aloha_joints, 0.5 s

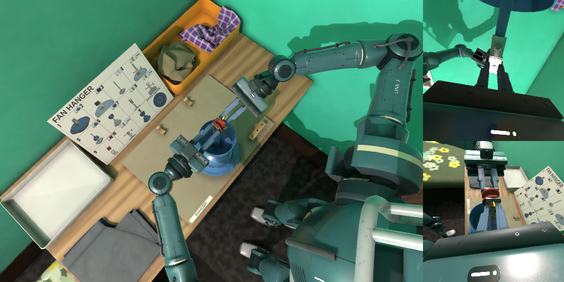R joints 96 97 -104 125 127 -35 -74, 407 -268 369, 50 71 -50, 86 -37 34, 12. L joints 59 0 -66 63 139 -58 93, 428 -215 370, -38 -92 -1, 92 -38 5, 18. Torso joints 506. Base. Camera 347 18 1059, 10 -28 -95, -94 -34 0
[1.038, 0.007, -1.157, 1.102, 2.431, -1.013, 1.616, 0.16, 1.679, 1.697, -1.811, 2.186, 2.222, -0.604, -1.289, 0.11, 0.506, 0.000, 0.000, 0.000]

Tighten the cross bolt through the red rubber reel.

[1.042, 0.008, -1.160, 1.103, 2.435, -1.011, 2.471, 0.16, 1.681, 1.698, -1.808, 2.186, 2.222, -0.607, -1.285, 0.00, 0.505, 0.000, 0.000, 0.000]
